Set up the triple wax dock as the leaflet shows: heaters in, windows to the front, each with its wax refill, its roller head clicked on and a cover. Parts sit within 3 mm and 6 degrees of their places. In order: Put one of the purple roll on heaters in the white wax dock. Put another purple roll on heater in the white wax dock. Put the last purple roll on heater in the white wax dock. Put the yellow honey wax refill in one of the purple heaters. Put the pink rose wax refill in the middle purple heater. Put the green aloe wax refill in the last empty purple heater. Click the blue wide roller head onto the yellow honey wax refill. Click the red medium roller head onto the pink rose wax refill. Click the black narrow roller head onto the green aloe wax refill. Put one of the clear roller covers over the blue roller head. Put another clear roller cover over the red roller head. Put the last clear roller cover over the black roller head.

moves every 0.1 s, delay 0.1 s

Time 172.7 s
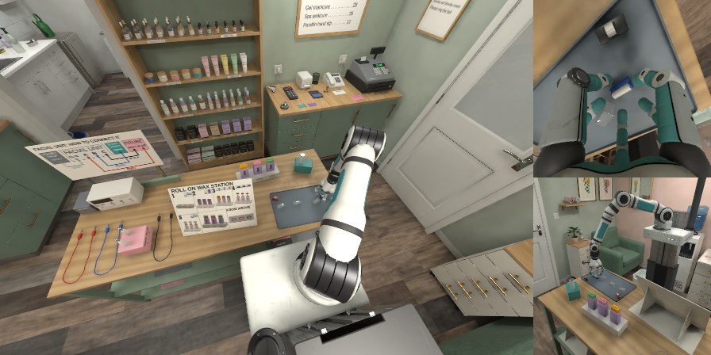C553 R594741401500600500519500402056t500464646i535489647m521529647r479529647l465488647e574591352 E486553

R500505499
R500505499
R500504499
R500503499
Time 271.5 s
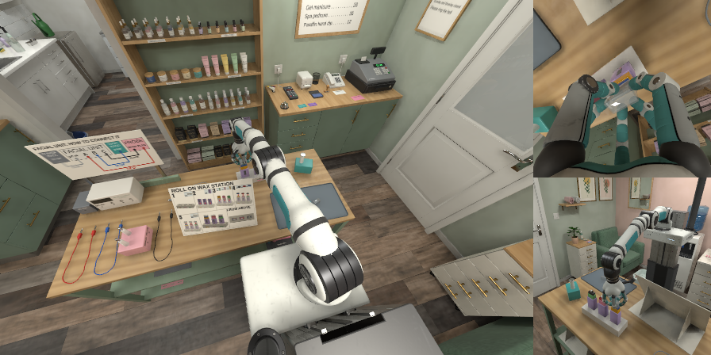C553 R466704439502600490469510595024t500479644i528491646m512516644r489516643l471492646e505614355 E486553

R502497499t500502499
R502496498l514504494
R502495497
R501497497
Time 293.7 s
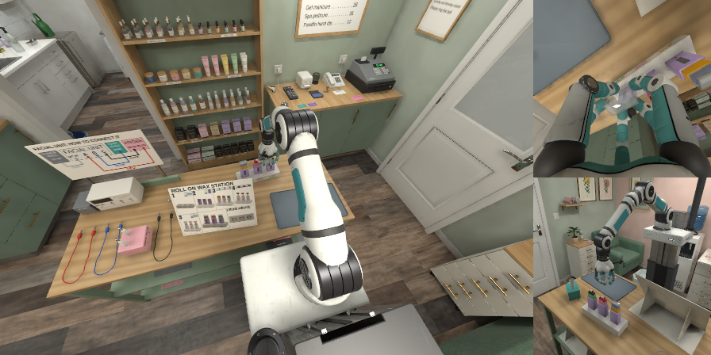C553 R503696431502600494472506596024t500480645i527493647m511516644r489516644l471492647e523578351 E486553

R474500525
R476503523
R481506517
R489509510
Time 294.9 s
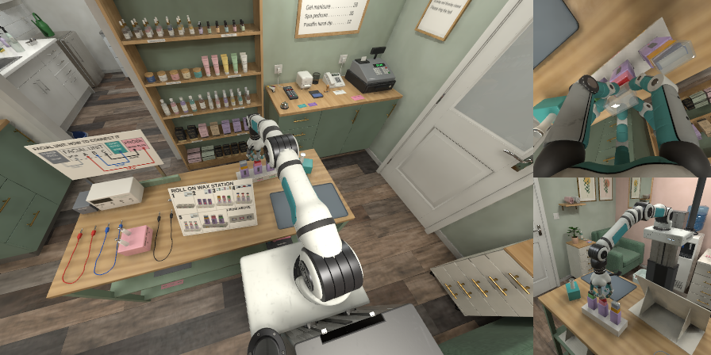C553 R488702445502600494472506596024t500480644i527493647m511516644r488516644l471492647e515603357 E486553

R502503498
R501503499
R501502499
R502502499
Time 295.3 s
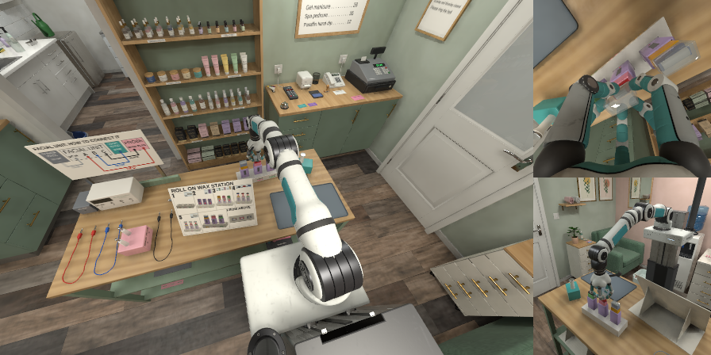C553 R488703445502600494472506596024t500480644i527493647m511516644r488516644l471492647e515604358 E486553

hold
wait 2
Ri484502493
hold
R502499498
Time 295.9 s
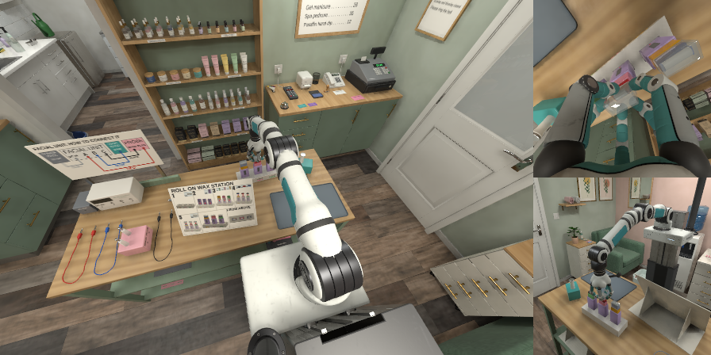C553 R488704445502600494472506596024t500480644i527492647m511516644r488516644l471492647e515605358 E486553

hold
Rm500496498
hold
hold
R501499499500499500500
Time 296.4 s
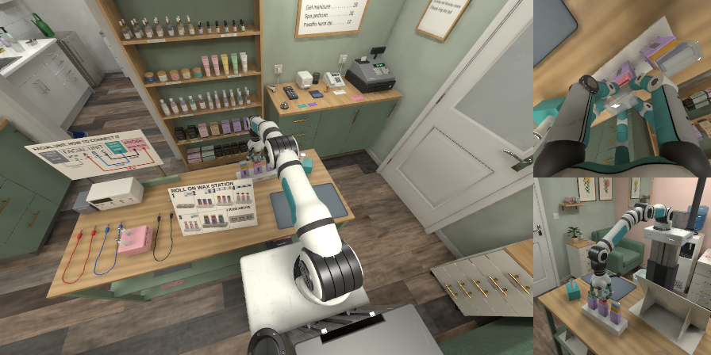C553 R488704445502600494472506596024t500480645i527492647m512516644r488516644l471492647e515604358 E486553

R501499499499498500500i484503493l517502493
R500500499499497500500
R501501499
hold
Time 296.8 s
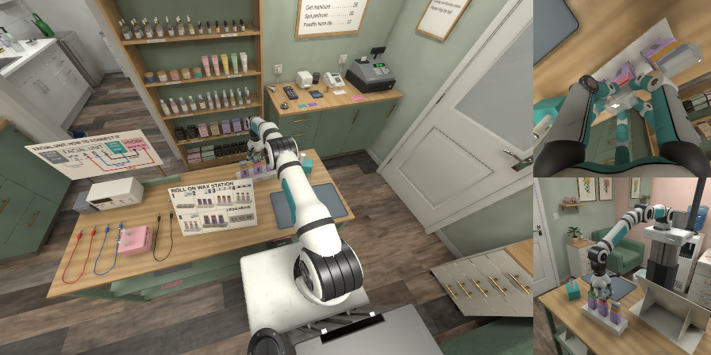C553 R488704445502600493470507595024t500480645i527492647m512516644r488516644l471492647e515606358 E486553

R502500499m499497499
R501500499
hold
R501500499
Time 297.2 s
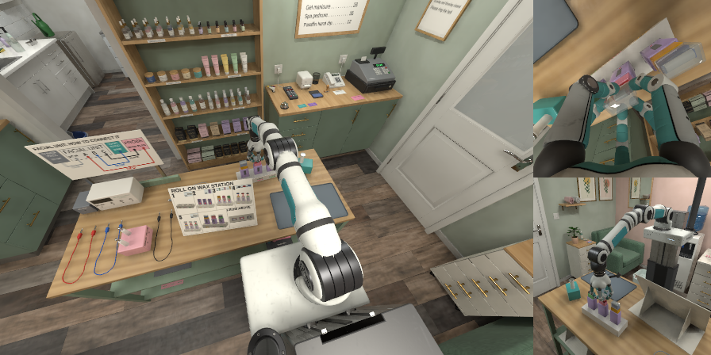C553 R488705445502600493469507595024t500480644i527493647m512516644r488516644l471492647e515607358 E486553

R501501499
R501501498
R501501498
R501501499
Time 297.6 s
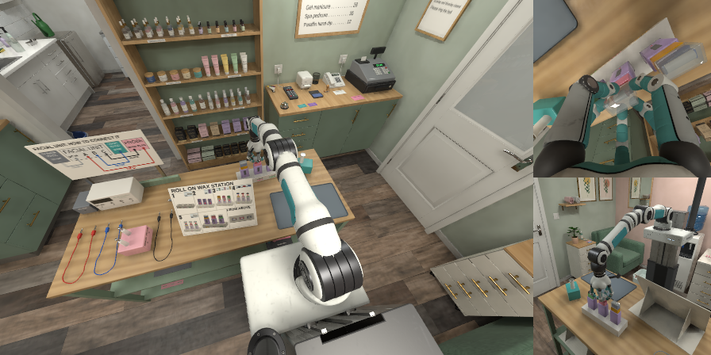C553 R488706445502600493469507595024t500480644i527493647m511516644r488516644l471492647e515607358 E486553

R501501499
R502501499l517503492
R502501499
R502502498i484502493
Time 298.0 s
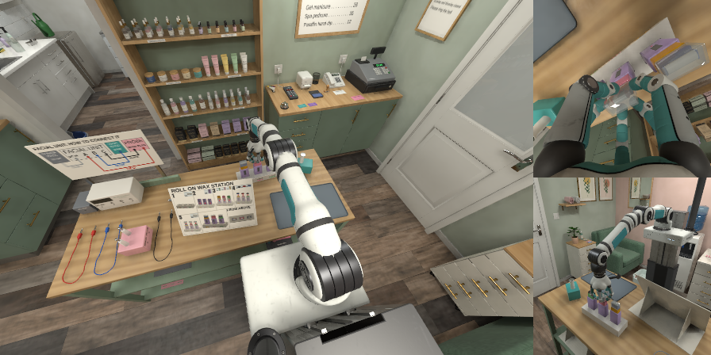C553 R488707445502600493469507595024t500480644i527493647m511516644r488516644l471492647e515608358 E486553

R501501499m500496498
R501501499
hold
R502500498
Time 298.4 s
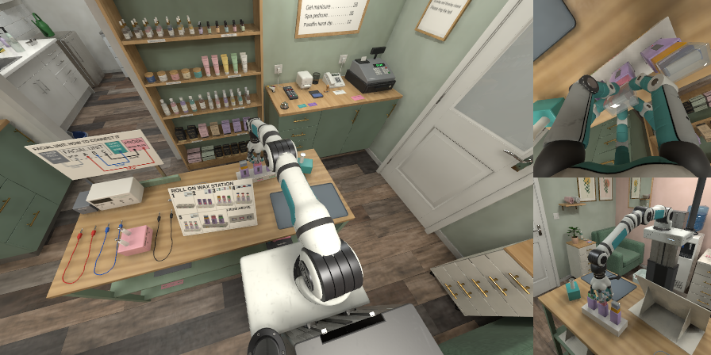C553 R488708445502600493469507595024t500480644i527492647m512516644r488516644l471492647e515609358 E486553

R502500499
R502501499
Rm500497499
R502502498r500498500
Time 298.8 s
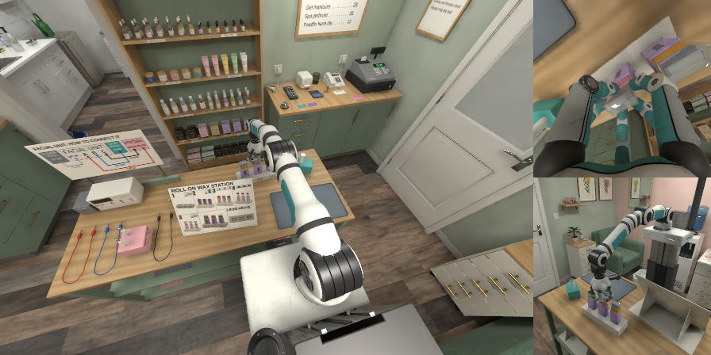C553 R488708445502600493469507595024t500480644i528492647m512516644r488516643l471492646e515609358 E486553

R501503498
R501499499
hold
hold
R502499498
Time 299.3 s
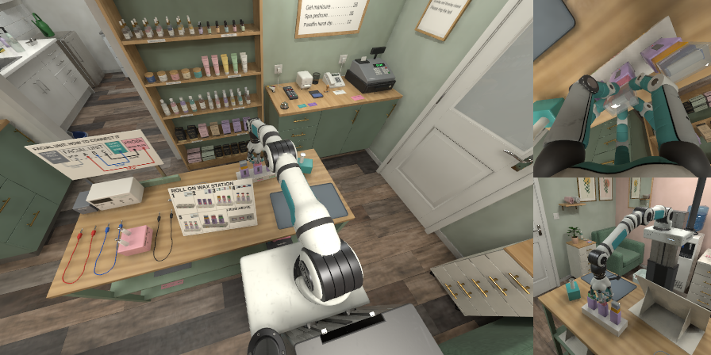C553 R488708445502600493469507595024t500480644i527492647m512516644r488516644l471492646e515610358 E486553

Rr500497499
Rt500502499
Rt500503498i482503492m499496498r501496498l519503492
R501500498t500508496i474506487m494489494r506489494l526505487
Rt500512493i470507482m491485490r508486490l530506483
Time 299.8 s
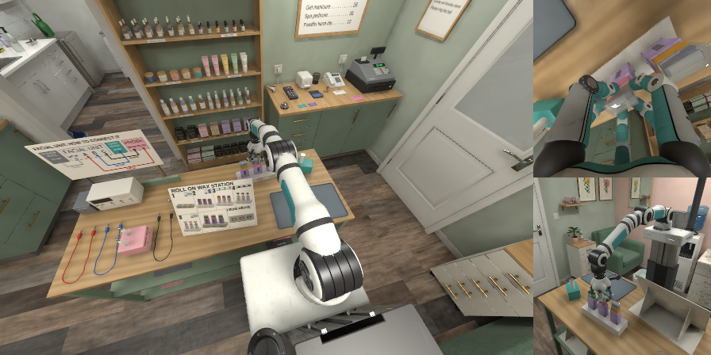C553 R488708445502600493469507595024t500480644i527492647m512516644r489516644l471492646e515609358 E486553

R502501499m491486491r508486491l531506483
R502501499m492487492l531507483
Ri470507483m493487492r507487492l530507483
R501502498
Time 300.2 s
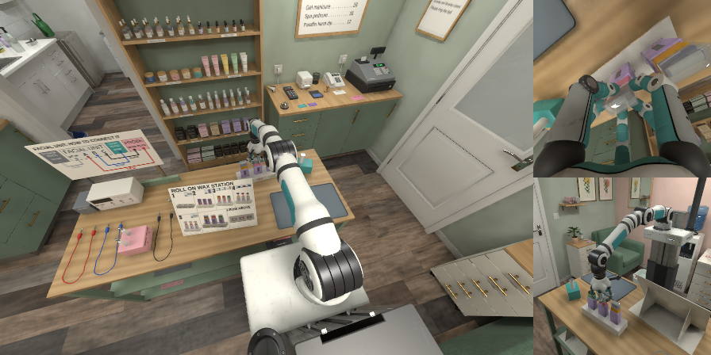C553 R488709445502600493469507595022t500480644i527493646m510515643r490515643l471492646e515610359 E486553

hold
R502503498
hold
R502504498
R501505498
R501506498
hold
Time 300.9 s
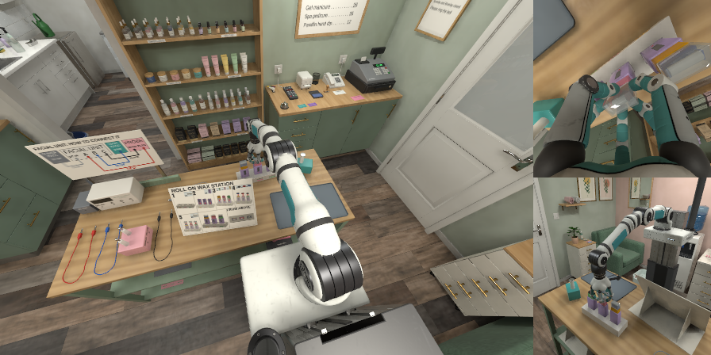C553 R487709446502600494469507595022t500480644i527493646m510515643r490515643l471492646e515610359 E486553

R502507497i470506483m494486492
hold
R502508497
R502509497
R502510497
Rt500512493i472508485m490485489r509486490l528508486
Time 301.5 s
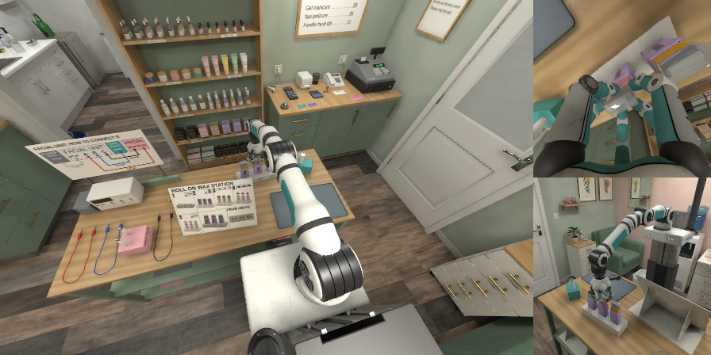C553 R487709446502600494469507595021t500480644i527493646m510515643r490515643l472492646e515610359 E486553

R502511497
hold
R501499500500500500500
R501499499
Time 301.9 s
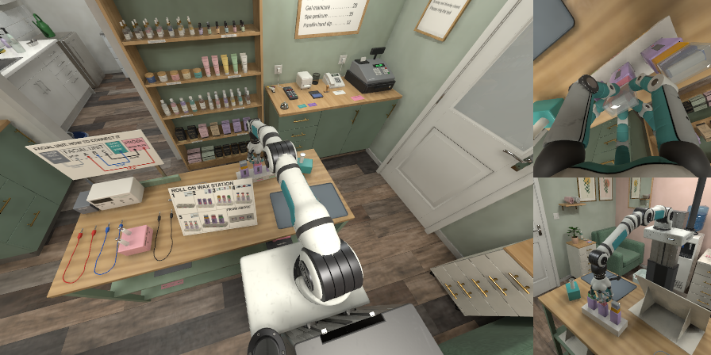C553 R487709446502600494469507595021t500481643i527493646m509515643r490515643l472492646e515611359 E486553

hold
hold
hold
hold
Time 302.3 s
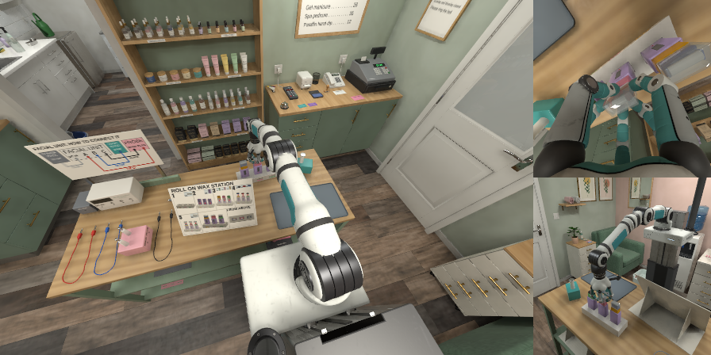C553 R488709445502600494470507595021t500481643i527493646m509516643r490515643l471492646e515609359 E486553

hold
R502499498
R502498498
hold
R501497499
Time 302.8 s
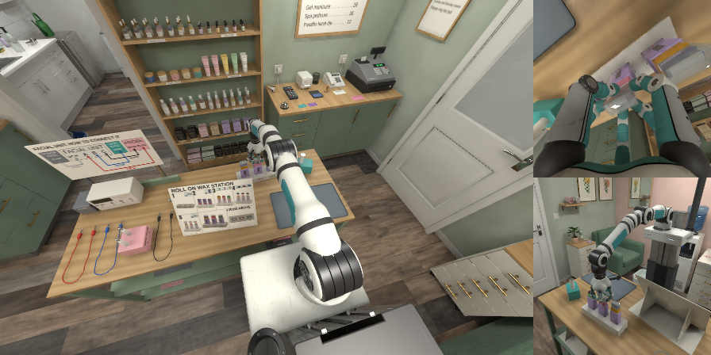C553 R488709445502600494469507595021t500481643i527493646m509516643r490515643l471492646e515609358 E486553

hold
hold
R501498498
hold
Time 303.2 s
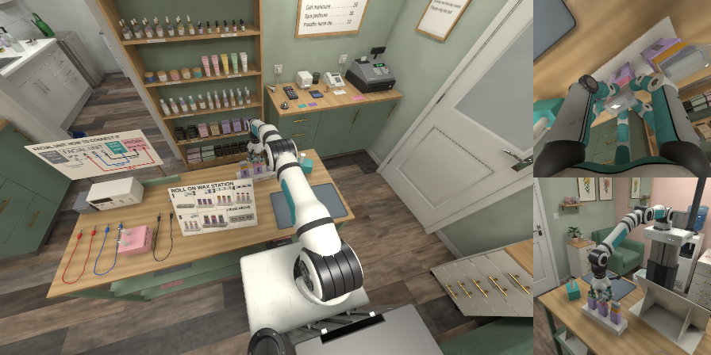C553 R488708445502600494470507595021t500481643i527493646m509516643r491515643l471492646e515608358 E486553

R502498499
R502498499
hold
hold
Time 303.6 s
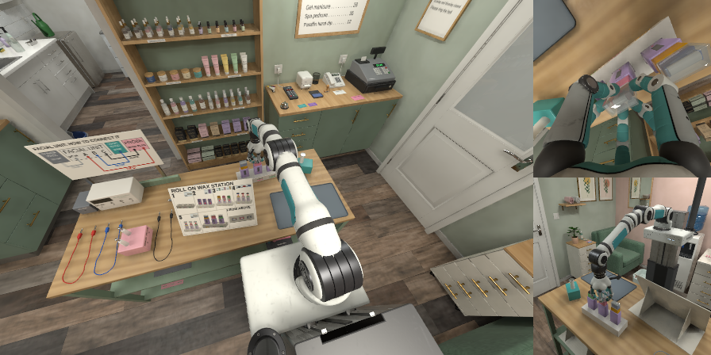C553 R488708445502600494469507595021t500481643i527493646m509516643r491515643l471492646e515608358 E486553

hold
Ri472507485m493484490l529507485
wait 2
R502500498
R502501498
R501502499
R501502499
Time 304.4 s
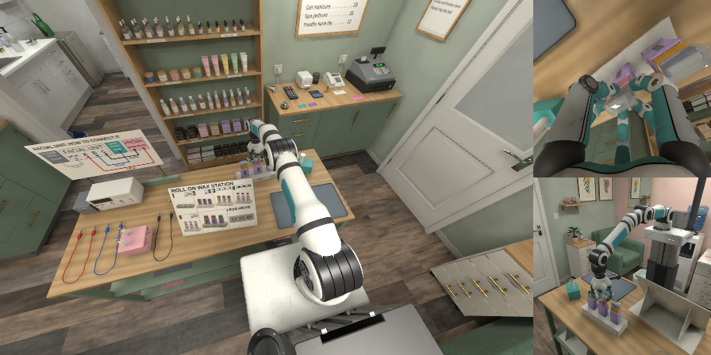C553 R488708445502600494469507595021t500481643i527493646m509515643r491515643l471492646e515608358 E486553

hold
Rt500509496i478505490m494488493r506489493l522506490
Rt500503499i492502497m498496498r502496498l508502497
Rt500499500i500500501m500501500r500501500l500500501
Ri501500500l499500500
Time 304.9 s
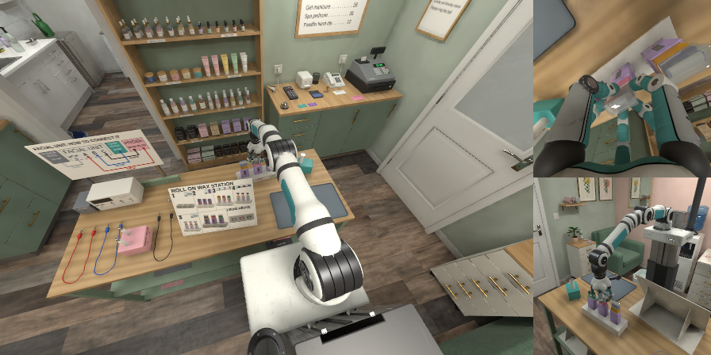C553 R488708445502600494470507595022t500480644i528493647m509516643r490516643l471492646e515608358 E486553

Rm501501500r500501500
Rt500499499i500500499r499500499l500500499
Rt500497500i502499500m502502500r498502500l498499500
Rt500490501i506497499m507508501r493508501l494497499
Rt500488502i508495499m509510502r490511503l492495500
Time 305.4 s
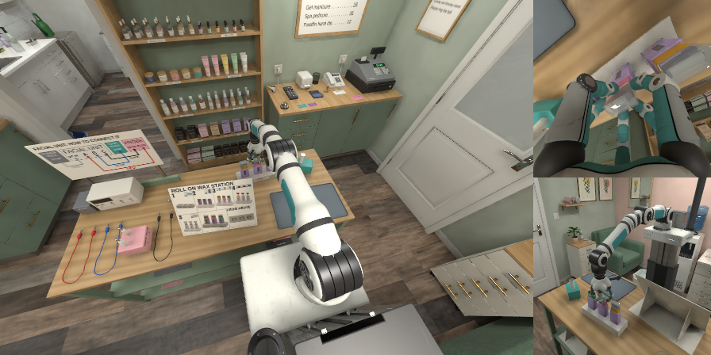C553 R488709445502600494470507595026t500478643i530493647m510518643r490517643l469492646e515609358 E486553

Rt500490502i504497500m508509503l495497500
Ri501499500m505506502r495506502l499499500
Rt500497501m503503501l502500500
Ri499500500r499501501l503501500
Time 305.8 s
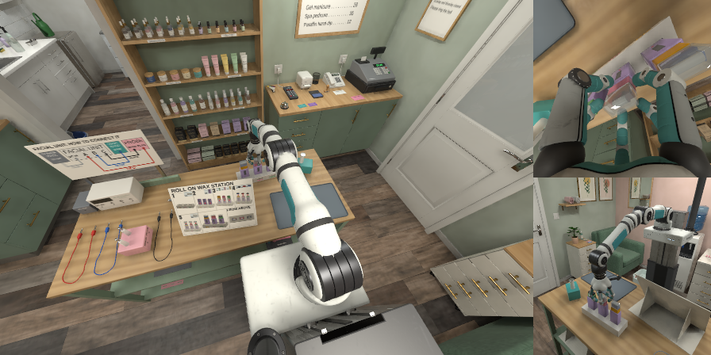C553 R488709445502600494470507595051t500466646i535489646m519527646r481527645l463488646e515608358 E486553

R501496499
R501491498
R502484497
R503479497501500501500
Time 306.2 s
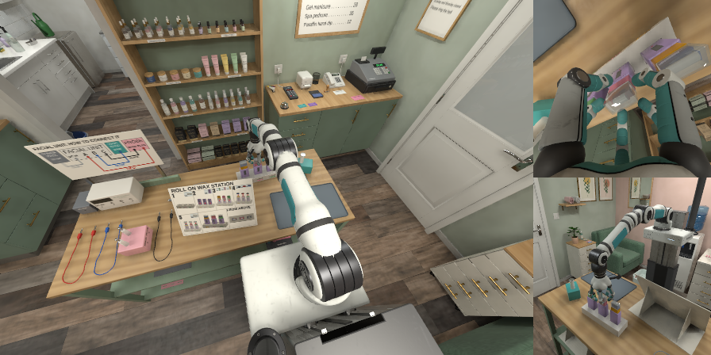C553 R488707445502600494470507595055t500465646i534489646m520529646r480529646l466489646e515607358 E486553

R503477498503500501500
R502478499504500501500
R501482499504500501500
R501488499503500501500
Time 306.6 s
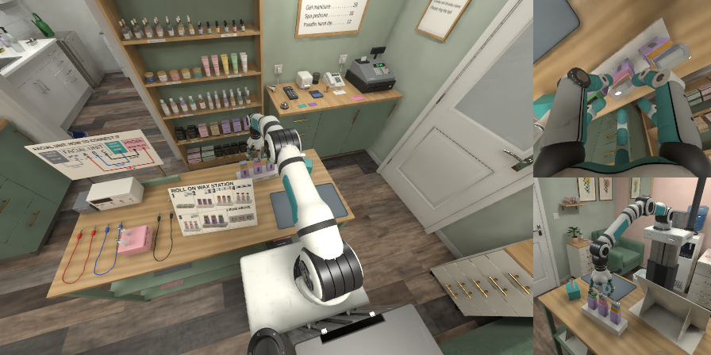C553 R488698445501600498469502595055t500465646i534489646m520529646r480529646l466489646e516596356 E486553

R501493499502500501500
hold
hold
hold
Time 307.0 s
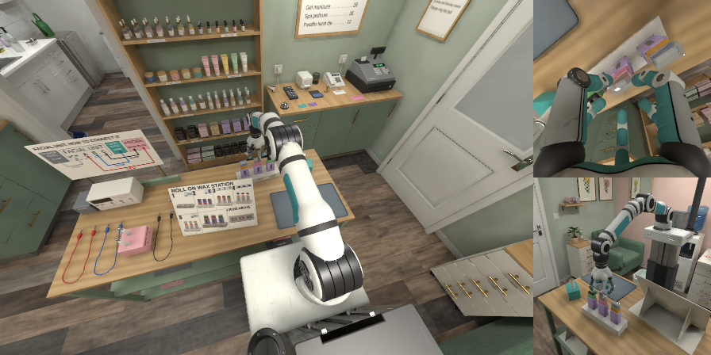C553 R488695445500600501469499595055t500465646i534489646m520529646r480529646l466489646e516592355 E486553

R508498495
R516498490
R526497485
R534498480
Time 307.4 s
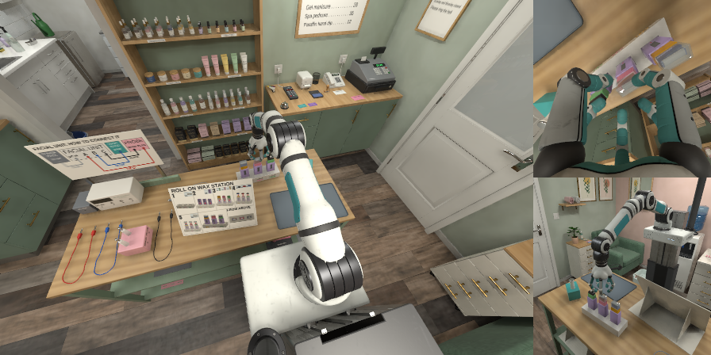C553 R492695442500600501469499595055t500465646i534489646m520529646r480529646l466489646e518588354 E486553

R539501478500499500500
R541505477500498500500
R540508476500497500500
R540511476500496500500
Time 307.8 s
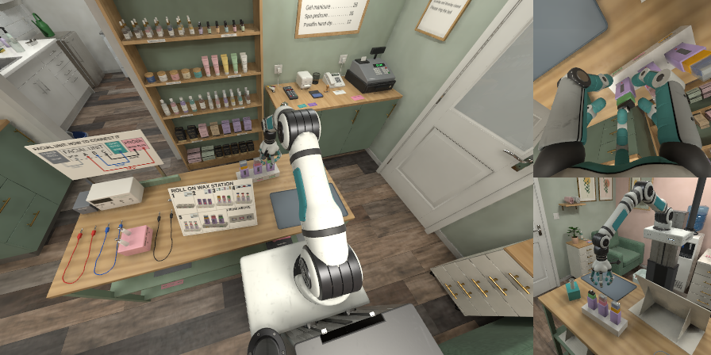C553 R508697433499600501468499595055t500465646i534489646m520529646r480529646l466489646e525577351 E486553

R540513476499495499500
R539514476499495499500
R539514476500496500500
R540514475500496500500
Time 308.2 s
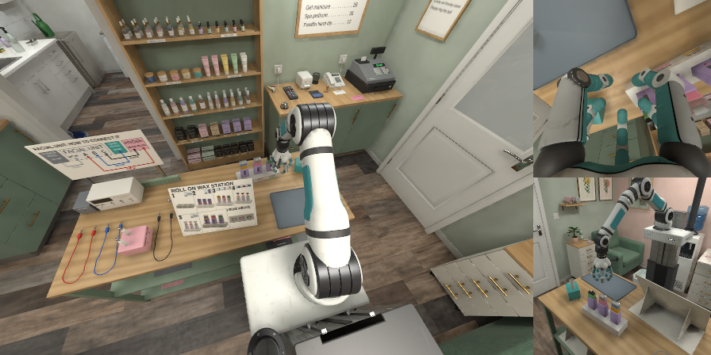C553 R525703423500600501461499592055t500465646i534489646m520529646r480529646l466489646e532571349 E486553

R540513475500496500500
R540513476500495500500
R540514476500495499500
R540515477500496499500
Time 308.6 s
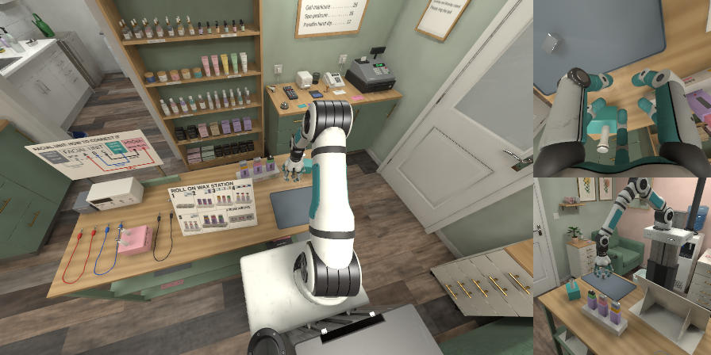C553 R542709413499600501455499589055t500465646i534489646m520529646r480529646l466489646e541568347 E486553

R540515477500496500500
R540516476500496500500
R540516477500496499500
R539516478500495499500
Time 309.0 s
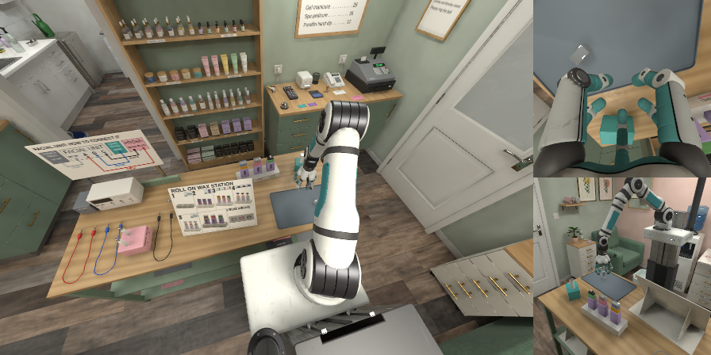C553 R559716403499600501449499586055t500465646i534489646m520529646r480529646l466489646e550568347 E486553

R536518478500496500500
R533521480500497500500
R527525483
R520527486500498499500
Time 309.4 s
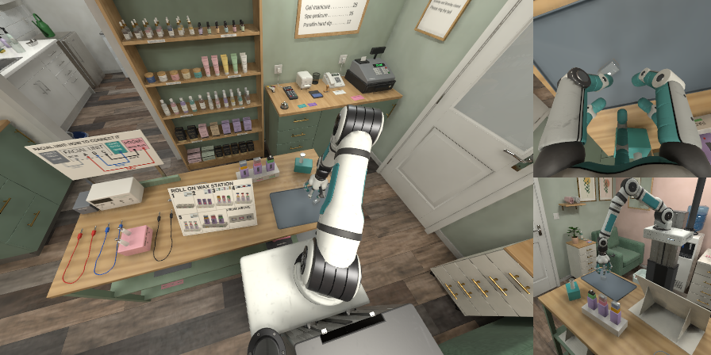C553 R575725395499600501444499583055t500465646i534489646m520529646r480529646l466489646e561572347 E486553

R513524491
R509519495
R504515497
R500513498
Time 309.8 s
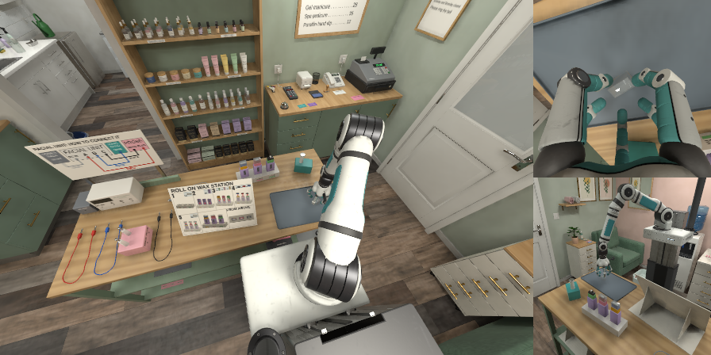C553 R580735392500600501443499582055t500465646i534489646m520529646r480529646l466489646e566580350 E486553

R499511499
R500510499
R500509498
R500508499
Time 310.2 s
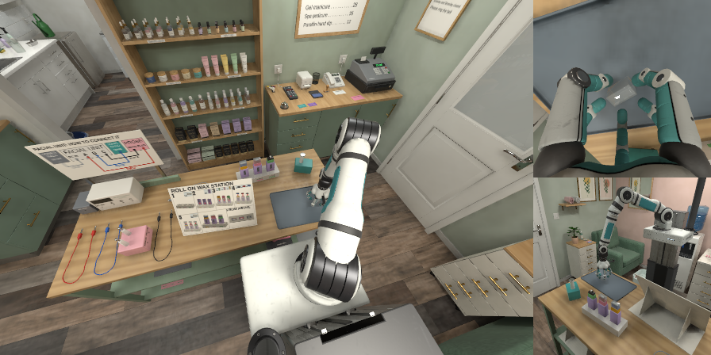C553 R580741391500600501443499582055t500465646i534489646m520529646r480529646l466489646e567584352 E486553

R500507499
R500507499
R500505499
R500503499
